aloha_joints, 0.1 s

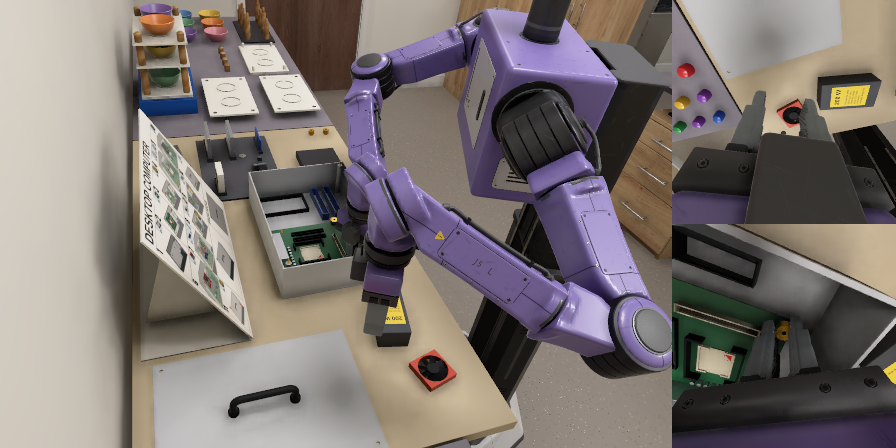R joints 70 -8 79 86 -79 -98 71, 315 155 32, -1 0 -100, -84 55 1, 16. L joints 138 130 51 140 -50 -146 71, 280 420 170, 0 0 -100, -7 -100 0, 40. Torso joints 785. Base. Camera 328 928 740, 4 -78 -62, -99 -11 8
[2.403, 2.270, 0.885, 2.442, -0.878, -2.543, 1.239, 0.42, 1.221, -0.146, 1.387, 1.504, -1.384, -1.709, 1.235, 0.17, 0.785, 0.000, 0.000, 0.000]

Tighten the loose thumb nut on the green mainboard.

[2.404, 2.271, 0.882, 2.441, -0.881, -2.542, 1.237, 0.42, 1.259, -0.153, 1.354, 1.506, -1.369, -1.661, 1.863, 0.00, 0.786, 0.000, 0.000, 0.000]
